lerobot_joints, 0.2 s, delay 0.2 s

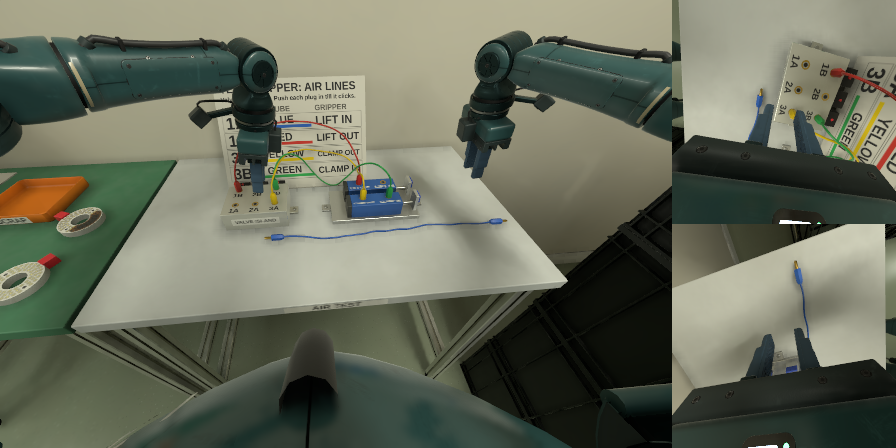R joints 103 44 -101 72 90 -95 -61, 560 -343 135, 1 -18 -98, -100 3 -2, 29. L joints 108 18 -108 72 103 -90 -37, 548 121 132, 2 16 -99, 100 4 2, 29. Torso joints 355. Base. Head -4 45. Camera 110 -6 436, 70 -5 -71, -8 -100 0
{"right_j1.pos": 103.2, "right_j2.pos": 43.7, "right_j3.pos": -101.1, "right_j4.pos": 72.3, "right_j5.pos": 90.2, "right_j6.pos": -95.0, "right_j7.pos": -61.1, "right_grip.pos": 27, "left_j1.pos": 107.5, "left_j2.pos": 17.9, "left_j3.pos": -108.3, "left_j4.pos": 72.1, "left_j5.pos": 103.3, "left_j6.pos": -90.0, "left_j7.pos": -36.7, "left_grip.pos": 27, "t1.pos": 355.5, "forward.pos": 0.0, "left.pos": 0.0, "turn_left.pos": 0.0, "pan.pos": -4.3, "tilt.pos": 45.2}

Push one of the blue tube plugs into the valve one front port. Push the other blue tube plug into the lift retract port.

{"right_j1.pos": 103.7, "right_j2.pos": 47.0, "right_j3.pos": -108.5, "right_j4.pos": 81.0, "right_j5.pos": 78.1, "right_j6.pos": -96.8, "right_j7.pos": -58.1, "right_grip.pos": 27, "left_j1.pos": 106.8, "left_j2.pos": 8.2, "left_j3.pos": -113.6, "left_j4.pos": 72.8, "left_j5.pos": 98.6, "left_j6.pos": -96.8, "left_j7.pos": -32.9, "left_grip.pos": 27, "t1.pos": 355.2, "forward.pos": 0.0, "left.pos": 0.0, "turn_left.pos": 0.0, "pan.pos": -4.3, "tilt.pos": 45.2}
